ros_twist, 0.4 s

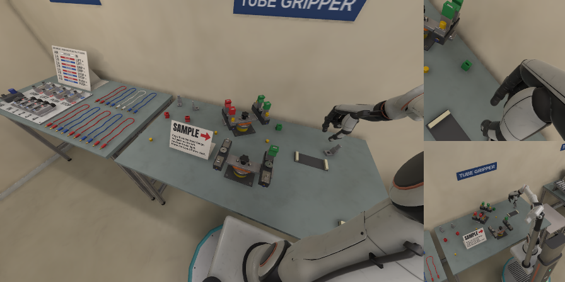R 635 -145 175, -1 1 -100, 93 36 0, 18, tips 21 39 177, 22 95 178, 9 62 105, -14 57 94, -30 56 84. Base. Camera 14 185 643, 61 25 -76, 38 -93 0

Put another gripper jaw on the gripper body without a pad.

twist: {linear: {x: 0.089, y: -0.212, z: -0.063}, angular: {x: 0.00, y: 0.00, z: 0.19}}
gripper: {position: 0.018}
thumb: {thumb_x: 0.000, thumb_y: 0.000, thumb_z: 0.000}
index: {index_x: 0.000, index_y: 0.000, index_z: 0.000}
middle: {middle_x: 0.000, middle_y: 0.000, middle_z: 0.000}
ring: {ring_x: 0.000, ring_y: 0.000, ring_z: 0.000}
little: {little_x: 0.000, little_y: 0.000, little_z: 0.000}
cmd_vel: {linear: {x: 0.000, y: 0.000}, angular: {z: 0.000}}
